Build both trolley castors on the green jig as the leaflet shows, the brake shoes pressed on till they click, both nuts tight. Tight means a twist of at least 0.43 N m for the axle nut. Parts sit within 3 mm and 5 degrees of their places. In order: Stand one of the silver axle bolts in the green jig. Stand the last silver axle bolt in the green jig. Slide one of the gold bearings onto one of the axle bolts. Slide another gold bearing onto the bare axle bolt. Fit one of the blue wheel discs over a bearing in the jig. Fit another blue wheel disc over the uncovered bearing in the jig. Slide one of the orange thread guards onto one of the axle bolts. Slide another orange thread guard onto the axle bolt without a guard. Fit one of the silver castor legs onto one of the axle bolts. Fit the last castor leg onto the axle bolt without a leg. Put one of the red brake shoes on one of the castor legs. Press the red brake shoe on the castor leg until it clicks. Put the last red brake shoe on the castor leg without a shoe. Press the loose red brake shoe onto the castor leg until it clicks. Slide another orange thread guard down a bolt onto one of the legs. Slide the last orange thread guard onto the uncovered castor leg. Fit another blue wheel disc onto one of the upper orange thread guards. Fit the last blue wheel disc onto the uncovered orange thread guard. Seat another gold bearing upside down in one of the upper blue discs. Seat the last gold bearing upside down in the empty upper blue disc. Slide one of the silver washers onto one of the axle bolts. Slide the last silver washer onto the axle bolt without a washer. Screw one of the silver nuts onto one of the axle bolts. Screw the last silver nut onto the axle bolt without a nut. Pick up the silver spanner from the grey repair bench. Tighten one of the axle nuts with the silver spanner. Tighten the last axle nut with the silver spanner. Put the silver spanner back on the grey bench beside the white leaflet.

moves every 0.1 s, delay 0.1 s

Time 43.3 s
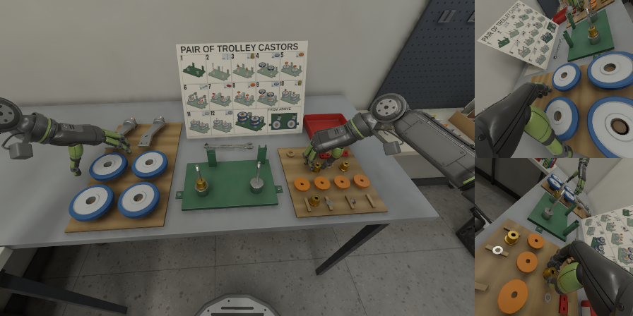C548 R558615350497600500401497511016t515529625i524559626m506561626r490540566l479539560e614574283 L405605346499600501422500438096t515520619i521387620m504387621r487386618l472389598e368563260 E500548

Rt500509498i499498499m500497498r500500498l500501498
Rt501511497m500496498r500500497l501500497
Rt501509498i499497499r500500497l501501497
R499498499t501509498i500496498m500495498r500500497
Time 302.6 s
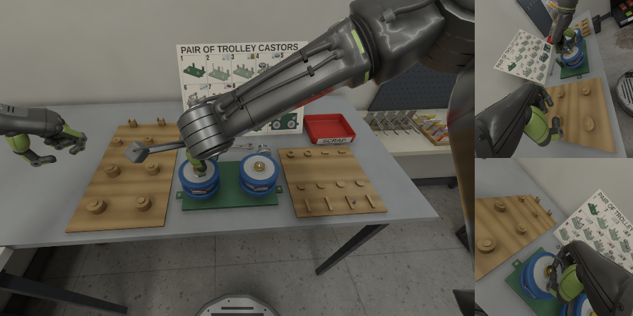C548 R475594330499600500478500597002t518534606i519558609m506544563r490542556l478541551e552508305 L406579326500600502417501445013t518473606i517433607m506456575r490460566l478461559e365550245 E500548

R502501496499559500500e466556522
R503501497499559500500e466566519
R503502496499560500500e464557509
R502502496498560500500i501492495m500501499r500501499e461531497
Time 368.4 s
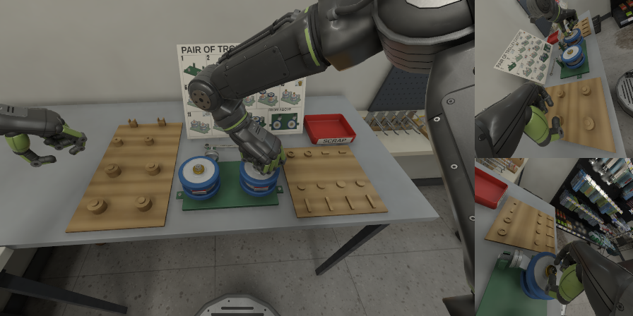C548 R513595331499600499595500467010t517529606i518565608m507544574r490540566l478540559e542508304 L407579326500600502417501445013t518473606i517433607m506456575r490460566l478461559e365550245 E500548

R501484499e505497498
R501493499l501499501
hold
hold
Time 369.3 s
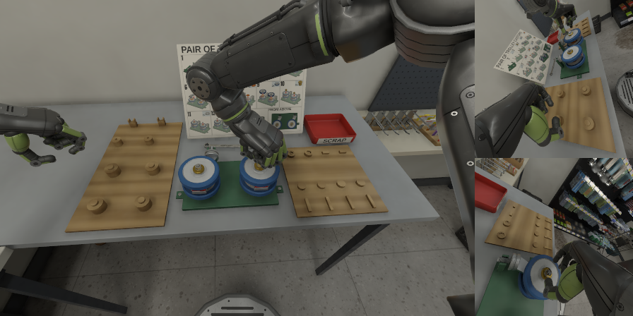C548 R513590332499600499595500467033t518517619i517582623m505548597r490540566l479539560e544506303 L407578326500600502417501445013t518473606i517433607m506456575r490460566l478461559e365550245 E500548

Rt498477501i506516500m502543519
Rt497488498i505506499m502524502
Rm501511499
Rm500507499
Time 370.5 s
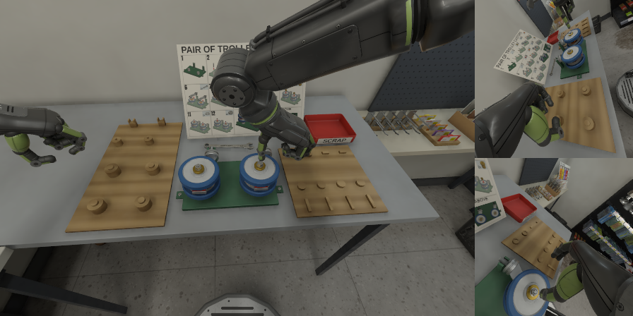C548 R525584332499600500598501520066t515506625i524585626m506588625r490540566l479539560e559500299 L407578326501600502417501444013t518473606i517433607m506456575r490460566l478461559e365550245 E500548

R529498500500463499500t500511500i500488500m500488500 L526504515500492500500
R529497500501464499500t500510500i500488500m500488500 L540507523500488500500
R530498499501464500500t500509500i500488500m500488500 L548509528500485500500
R530498499500463500500t500510500i500494500m500488500 L552510529501484500500
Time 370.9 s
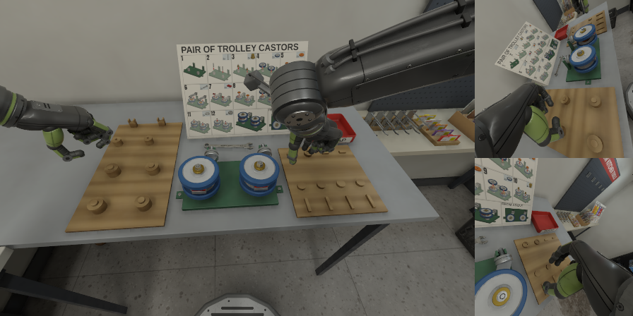C548 R537583332499600500572501569036t515519625i524569626m506572625r490540566l479539560e581501294 L419581334500600501426501433013t518473606i517433607m506456575r490460566l478461559e366553253 E500548

R529498500500463499500t500510500i500494500m500495500e563525470 L553509529501484500500e516510547
R528497503500463499500t500504500m500495500e563538468 L552509529501483500500
R529497503500463499500t500505500e561548463 L551510530500483500500
R530498499500463500500t500503499i500498499m500498499 L551511530500484500500
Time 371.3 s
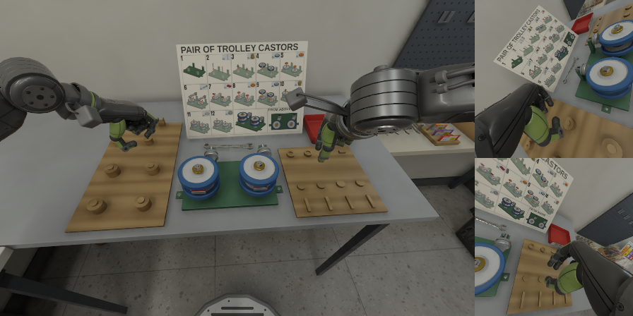C548 R548582333500600500525500597019t515528625i524562626m506563625r490540566l479539560e608512281 L441586347500600501444501417013t518473606i517433607m506456575r490460566l478461559e373558273 E500548

R530498496500464500500t500502500i500500499m500499500 L551510530501484500500
R529497495500464499500t500501500 L549510529501484500500
R528497496500464499500t500501500 L547510528501484500500
R526498498500465500500i500500501 L546510528500484500500
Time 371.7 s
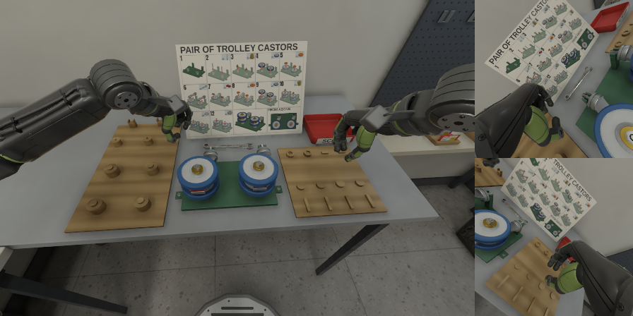C548 R561582332500600500471500596015t515531624i524561625m506562625r490540566l479539560e626531262 L462591360500600501466501406013t518473606i517433607m506456575r490460566l478461559e388562295 E500548

R526498499500465500500 L545512528500484500500
R527497499500464499500 L544519527501485500500e551504528
R527497499500463499500 L541528525501486500500
R525496499500464500500 L533539520500489500500
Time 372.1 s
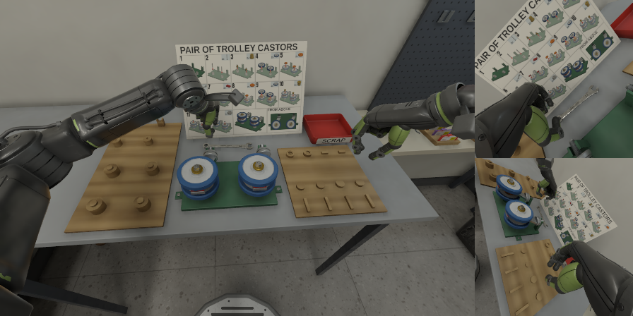C548 R573581332500600500427500569014t515532624i524561626m506562625r490540566l479539560e630540253 L482598372500600501488501401013t518473606i517433607m506456575r490460566l478461559e409564309 E500548

R523497499500466500500 L522547514500492500500
R517497499501474500500 L510540507501495500500
R510497499501483500500 L502528501
R504498498500491499500 L499514499
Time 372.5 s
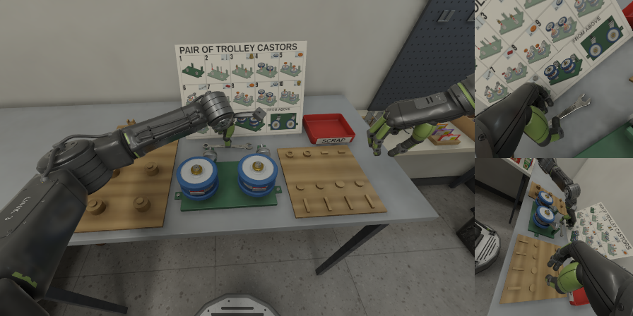C548 R582581332499600500405499532014t515532624i524561626m506562625r490540566l479539560e629540256 L491615377500600501498501400013t518473606i517433607m506456575r490460566l478461559e423572312 E500548

hold
R500499499
hold
hold
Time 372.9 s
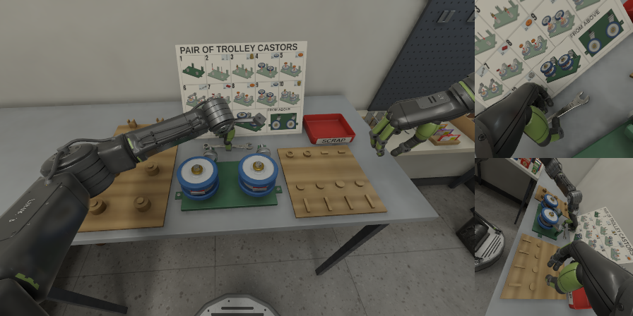C548 R583581332500600500404500527014t515532624i524561626m506562625r490540566l479539560e629540258 L491618378500600501498501400013t518473606i517433607m506456575r490460566l478461559e424574312 E500548

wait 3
R498498499 L498499499
R497498499 L497499499
L497499499
hold
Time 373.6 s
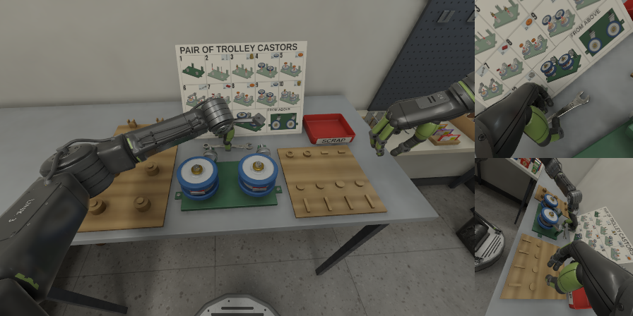C548 R582580332500600500404500527014t515532624i524561626m506562625r490540566l479539560e629539258 L490618378500600501498501400013t518473606i517433607m506456575r490460566l478461559e424574312 E500548

hold
L498505500500499500500
L497511501500498500500
L497513501e502503500
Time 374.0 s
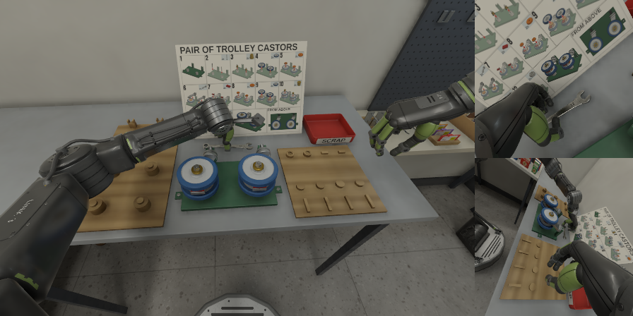C548 R582580332500600500404500527014t515532624i524561626m506562625r490540566l479539560e629539258 L490619378500600501499501400013t518473606i517433607m506456575r490460566l478461559e423574312 E500548

L498511500
L498506499
hold
hold
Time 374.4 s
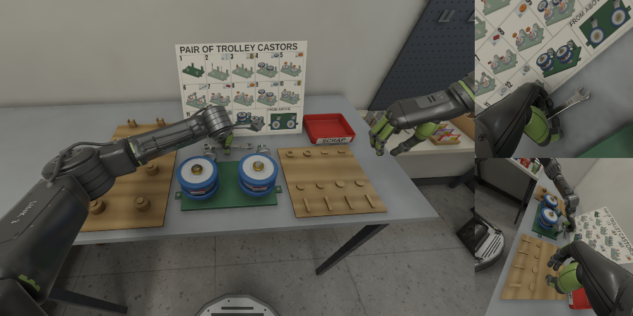C548 R582580332500600500404500527014t515532624i524561626m506562625r490540566l479539560e629539258 L489623378500600501500501400013t518473606i517433607m506456575r490460566l478461559e424576311 E500548

Lt500495500i500504500
hold
Li501505500
Li501505500
Lt500499500
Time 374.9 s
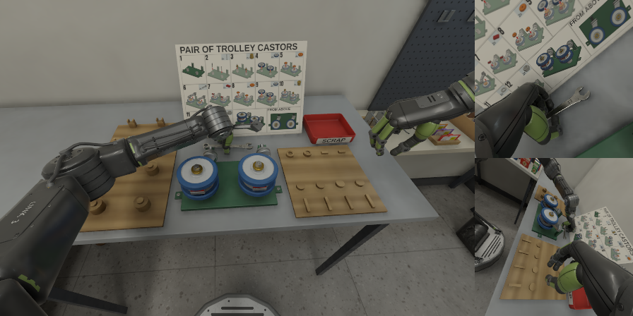C548 R582580332500600500404500527014t515532624i524561626m506562625r490540566l479539560e629539258 L489623378500600501500501400007t518469606i518437607m506456575r490460566l478461559e424576311 E500548

Lt500498500i500504500
Lt500497500i500504500
Lt500501500i500505500
Lt500499499i500501499m500500499
Lt500497498i500502498m500500497r500500498l500499498
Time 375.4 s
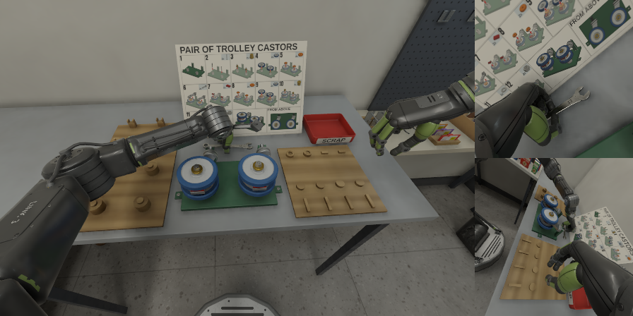C548 R582580332500600500404500527014t515532624i524561626m506562625r490540566l479539560e629539258 L489623378500600501500501400003t518467606i518443608m506456575r490460566l478461559e424576311 E500548

Lr500500497l501500497
Lt500496499i500504499m500500497r500500497l501500497
Lm500500497r500500497l501500498
Li501504498m500500497r500499498l500499498
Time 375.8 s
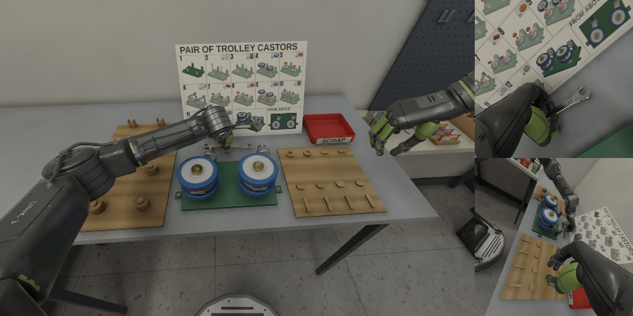C548 R582580332500600500404500527014t515532624i524561626m506562625r490540566l479539560e629539258 L489623378500600501500501400002t518466606i518442608m506456571r490460563l479461557e424576311 E500548

Lm500500497r500499498
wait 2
L499499499
hold
L499498500
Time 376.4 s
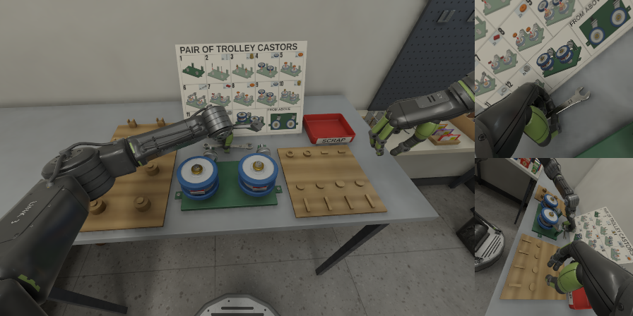C548 R582580332500600500404500527014t515532624i524561626m506562625r490540566l479539560e629539258 L489623378500600501500501400002t518466606i519442608m506456567r490459560l479460555e424576311 E500548

hold
L500497499
L500497499
L499496499
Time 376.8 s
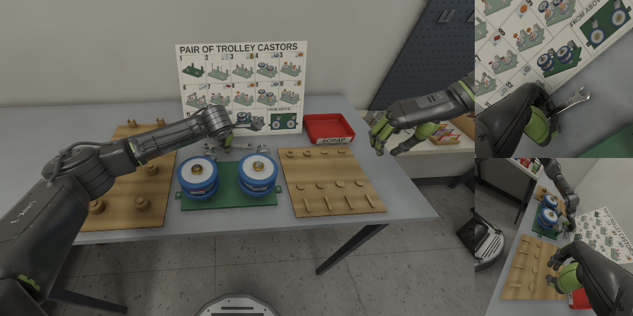C548 R582580332500600500404500527014t515532624i524561626m506562625r490540566l479539560e629539258 L489623378500600501500501400002t517466606i519443608m506456567r490459560l479460555e424575311 E500548

L499493499t501495498i501505498m500500499r500499498l500500499
L499490499
L499487499t501493497i501505498m500499498r500499498l500499498
L499484499
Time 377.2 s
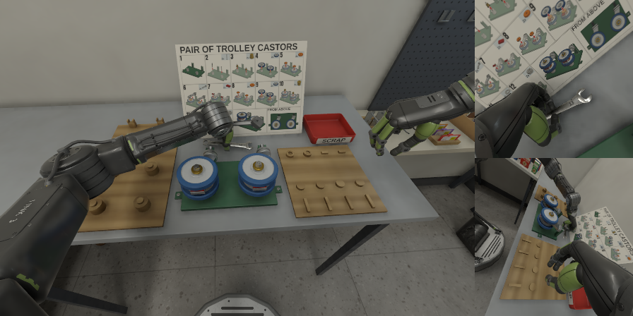C548 R582580332500600500404500527014t515532624i524561626m506562625r490540566l479539560e629539258 L489620378500600501500501400001t518466607i519444607m506456567r490458559l478460554e423575311 E500548

L499479499t501492496i500505498m500500497r500499498l500499498
L499477499
L499476500
L500476500
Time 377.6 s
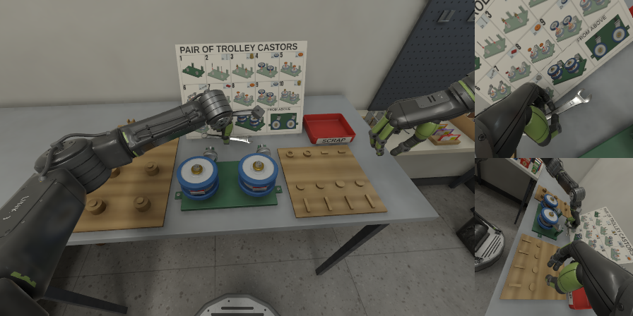C548 R582580332500600500404500527014t515532624i524561626m506562625r490540566l479539560e629539258 L489612378500600501500501400001t518466607i519445607m507456563r490457557l478458552e423571312 E500548

L500478499
L499481499
L499486499e500490502
L499491499
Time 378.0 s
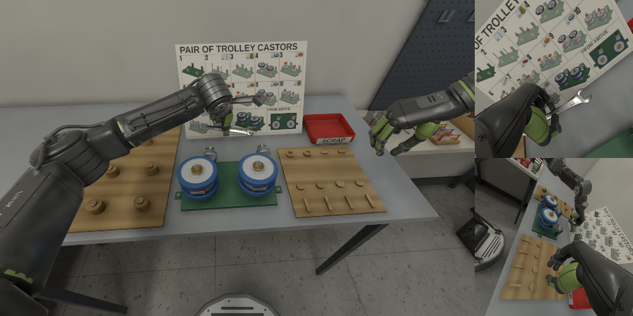C548 R582580332500600500404500527014t515532624i524561626m506562625r490540566l479539560e629539258 L489603378500600501500501400001t518466607i519445607m507456563r490457557l478458552e423567313 E500548

L499495499
Lt501492495i500504499m500499499r499499499l500500499
hold
hold
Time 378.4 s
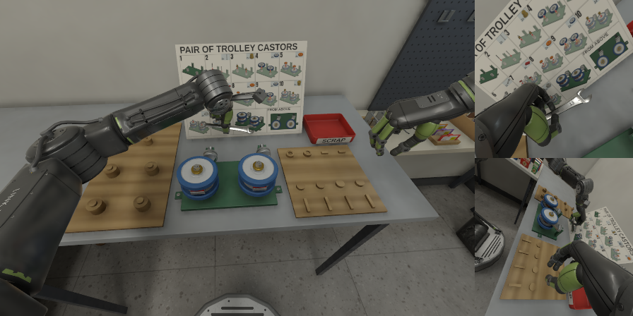C548 R582580332500600500404500527014t515532624i524561626m506562625r490540566l479539560e629539258 L489602378500600501500501400001t517466607i519445607m507455563r490457556l478458551e423565314 E500548

L499488495
L500477490499499500500
L502474479498499498500
L505478469497499497500
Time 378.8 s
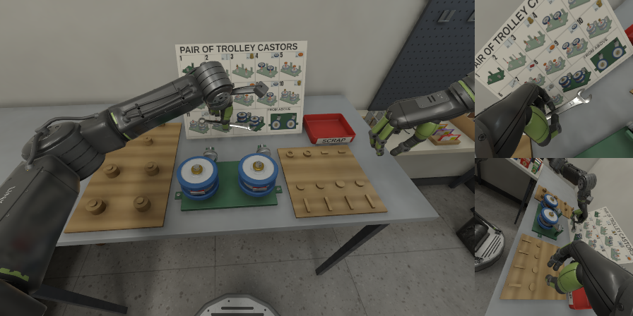C548 R582580332500600500404500527014t515532624i524561626m506562625r490540566l479539560e629539258 L490596375500600500501500400001t517466607i519445607m507455562r489456556l478458551e423563314 E500548

L505483463497499497500
L505488461496499497500
L505490460495499496500e496498499
L505490460495499496500
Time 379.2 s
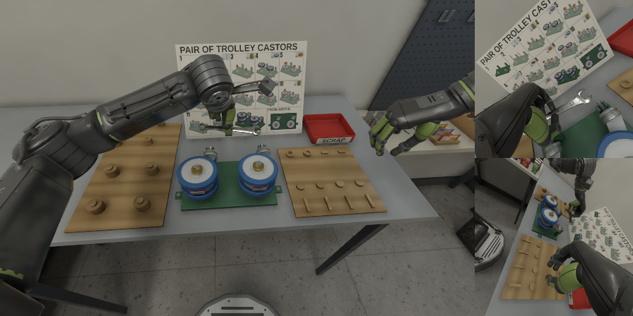C548 R582580332500600500404500527014t515532624i524561626m506562625r490540566l479539560e629539258 L493590360505600496502496400001t517466607i519445607m507455562r489456556l478458551e420562314 E500548

L505490460496499496500
L505490460496499496500
L505490460496499497500t502491494i501503499e499489501
L506491460495499497500e498478502
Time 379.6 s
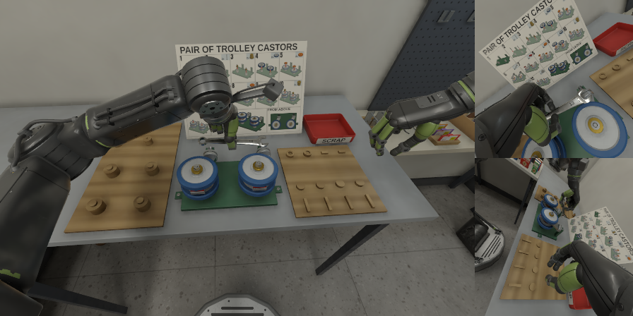C548 R582580332500600500404500527014t515532624i524561626m506562625r490540566l479539560e629539258 L496586343511599491503490401001t517466607i519445607m507455562r489456556l478458551e419563313 E500548

L505495460495499496500e495477500
L505502462495499496500e496481500
Re500500500 L503509473e498491501
L501517485498499499500e500507500
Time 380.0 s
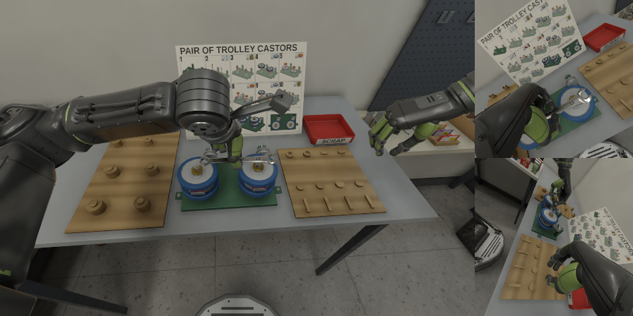C548 R582580332500600500404500527014t515532624i524561626m506562625r490540566l479539560e629538258 L499585327516598486504485401001t518466607i519444607m507455562r489456556l478458551e417553313 E500548

L500509494e500506500
Le500503499
hold
hold
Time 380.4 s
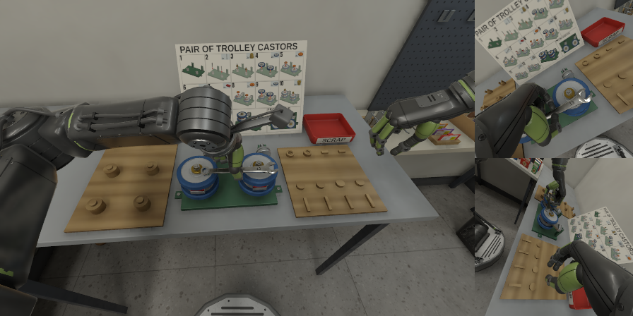C548 R582581332500600500404500527014t515532624i524561626m506562625r490540566l479539560e629540258 L499590325517597485505484401001t518465607i519444607m507455562r489456556l478458551e417556313 E500548

L499501499
hold
hold
hold
L498505498501499500500
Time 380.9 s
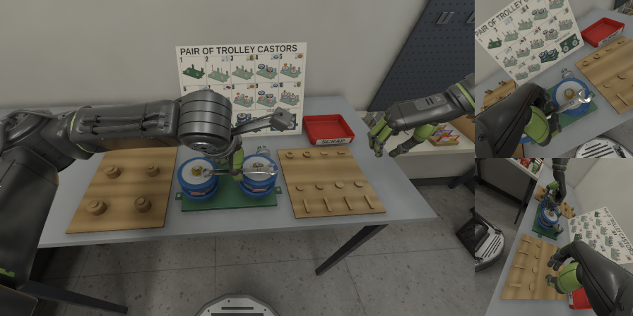C548 R582581332500600500404500527014t515532624i524561626m506562625r490540566l479539560e629539258 L499590325517597485505484401001t518465607i519444607m507455562r489456556l478458551e417556313 E500548

L497511497501497499500
L498513497501497499500
L499511498t501494496i500503500
L499507498t500498499i500501500
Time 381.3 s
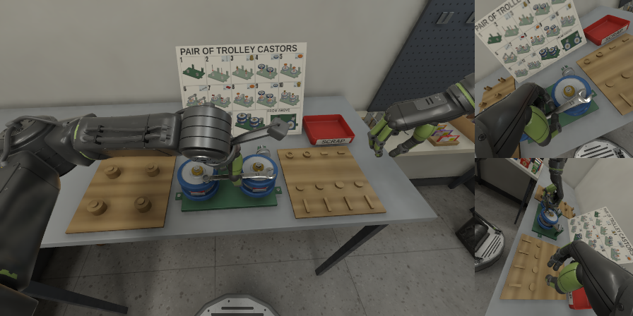C548 R582581332500600500404500527014t515532624i524561626m506562625r490540566l479539560e629539258 L499595324518597487508485401001t518465607i519444607m507455562r489456556l478458551e416559313 E500548

Lt500501500i500499500
Lt500504501i500497499
Lt500506501i500495499
Lt500505500i499493500m500501505r500502503l501501504
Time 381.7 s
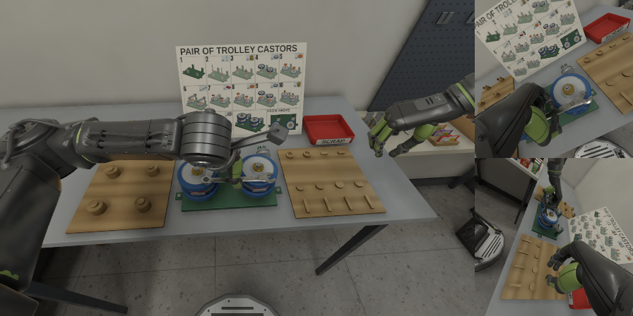C548 R582581332500600500404500527014t515532624i524561626m506562625r490540566l479539560e629539258 L498596324518597487508485401005t518468607i519441607m507455562r489456556l478458551e416560313 E500548

Lt500502499m500502507r500501503l500501503
Lm500501508r500501505l501502505
L499497499i499499500m500500506r500501503l500501503
L499490499m500500504r501503504l500500503
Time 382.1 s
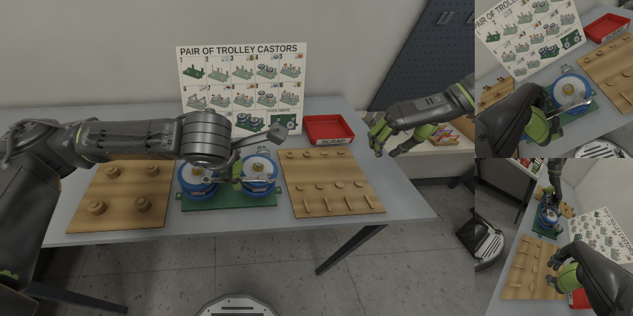C548 R582581332500600500404500527014t515532624i524561626m506562625r490540566l479539560e629539258 L498596324518597487508485401011t518471607i518435608m507457570r490458560l478461555e416560313 E500548

L499482499m500500503r501502504l500499503
L499479499l501500502
L499481499r500499502l501501502e502480501
Re500500500 L500488499e500480501
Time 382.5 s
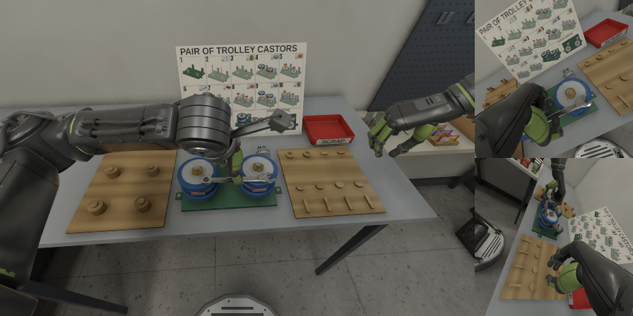C548 R582582332500600500404500527014t515532624i524561626m506562625r490540566l479539560e629539258 L498590324518597487508485401011t518471607i517435608m507457574r491460565l478460559e417557313 E500548

Le499486501
Lr500500501
hold
hold
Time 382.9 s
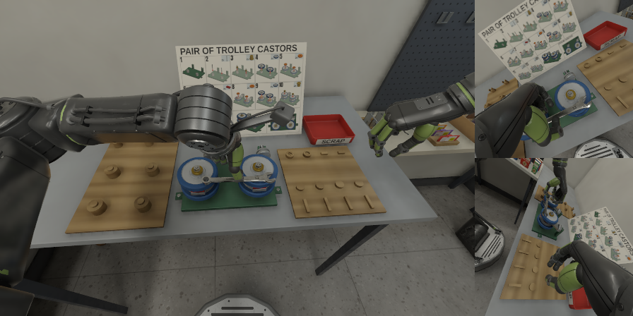C548 R582581332500600500404500527014t515532624i524561626m506562625r490540566l479539560e629539258 L499587324518597487508485401011t518471607i517435608m507457574r490460566l479461559e416551313 E500548

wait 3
Lt500505506i499493504m499499505r500500501
Lt500523515i498476510m498487524r499498514l500501505
Lt499545511i500452504m497454539r496477541l499493529
Lt496552497i503452496m497424528r495435544l494459545
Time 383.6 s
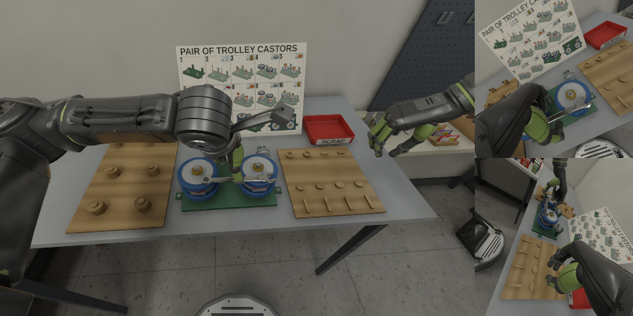C548 R582581332500600500404500527014t515532624i524561626m506562625r490540566l479539560e629539258 L499587324518597487508485401038t518487619i516417617m505450592r490460577l479462564e416551313 E500548

Lt497539487i505468492m500429506r496420522l489422522
Lt498521486i504482492r500442499l489426493
Lt500508492i502492496r503476492l496460482
Lm500496498r502487493l501486487
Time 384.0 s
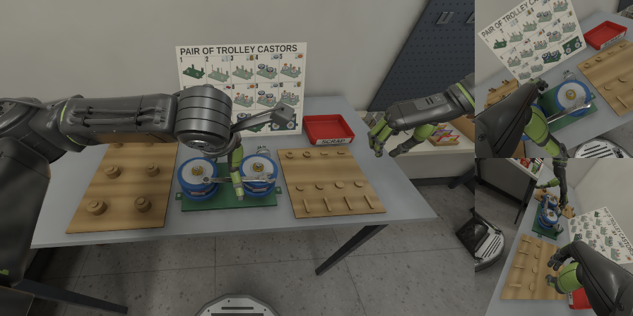C548 R582581332500600500404500527014t515532624i524561626m506562625r490540566l479539560e629539258 L499587324518597487508485401096t515535608i520372608m504372609r486379610l467383592e416551313 E500548

L498498499l502495494
L498494499
L499490499r500499499
L500492499
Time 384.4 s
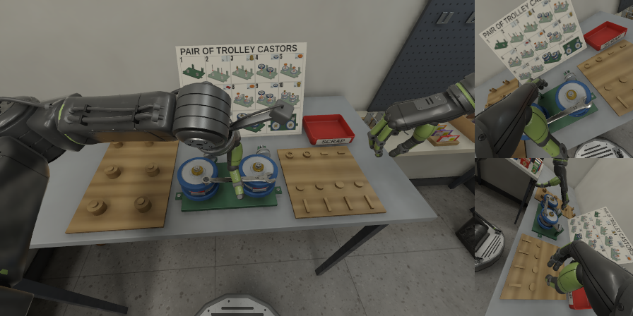C548 R582581332500600500404500527014t515532624i524561626m506562625r490540566l479539560e629539258 L498586324518597487508485401096t515536606i521371607m504370608r487369605l470376585e416550313 E500548

hold
hold
hold
B496499501
B486495504
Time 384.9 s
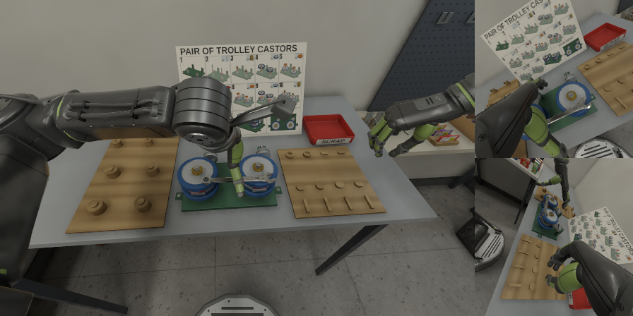C548 R582581332500600500404500527014t515532624i524561626m506562625r490540566l479539560e629539258 L499585324518597487508485401096t515536606i521371607m504370608r487369605l470376585e416549313 E500548

B471490509
B458485513
B450482515
B448481515
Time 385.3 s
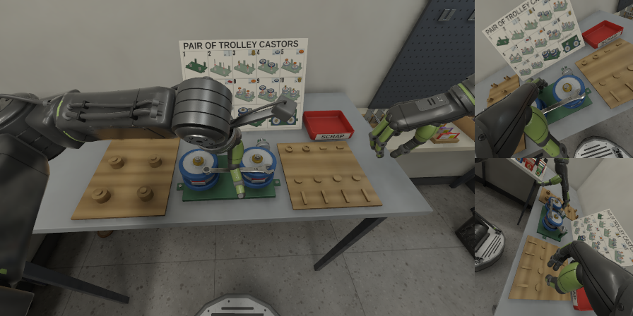C549 R583581330500600500404500527014t515532624i524561626m506562625r490540566l479539560e630540255 L499585323518597486508485402096t515536606i521371607m504370608r487369605l470376585e418549311 E500548

L499500501 B451483514
B459486512
B471490509
B487495504
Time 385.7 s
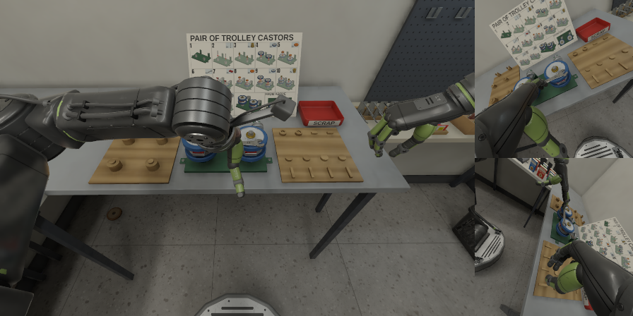C548 R582581332500600500404500527014t515532624i524561626m506562625r490540566l479539560e628539260 L498585325518598487508485401096t515536606i521371607m504370608r487369605l470376585e416550315 E500548

hold
hold
hold
hold
